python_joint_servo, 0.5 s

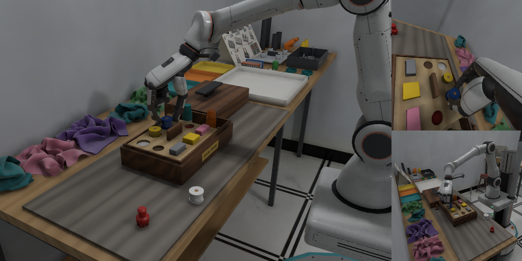R joints 4 11 101 22 55 -82, 642 69 107, 0 -1 -100, 73 68 -1, 17, tips 22 39 176, 22 92 178, 10 64 89, -15 61 80, -31 59 73. Torso joints 355. Camera 150 904 536, 38 -81 -44, -90 -43 1
arm.servo_j([0.070, 0.185, 1.767, 0.377, 0.960, -1.430])
arm.gripper.move(0.017)
arm.move_thumb(0.022, 0.039, 0.176)
arm.move_index(0.022, 0.092, 0.178)
arm.move_middle(0.010, 0.064, 0.089)
arm.move_ring(-0.015, 0.061, 0.080)
arm.move_little(-0.031, 0.059, 0.073)
torso.move(0.355)

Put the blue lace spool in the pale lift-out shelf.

arm.servo_j([0.070, 0.187, 1.772, 0.384, 0.952, -1.434])
arm.gripper.move(0.002)
arm.move_thumb(0.022, 0.047, 0.175)
arm.move_index(0.022, 0.085, 0.177)
arm.move_little(-0.030, 0.059, 0.073)
